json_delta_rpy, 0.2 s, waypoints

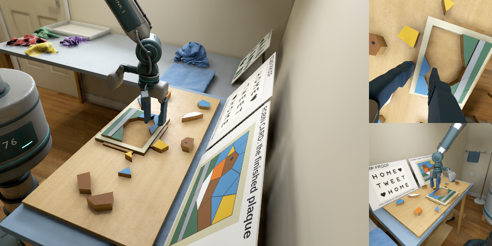R 443 325 76, 1 0 -100, -97 -24 -1, 38. Camera 887 -199 554, -41 71 -58, 83 55 9

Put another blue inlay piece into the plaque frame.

{"arm": {"position": {"x": -0.1, "y": -1.8, "z": 7.9}, "rotation": {"roll": -0.1, "pitch": 0.1, "yaw": -1.6}, "grip": 0.45}}
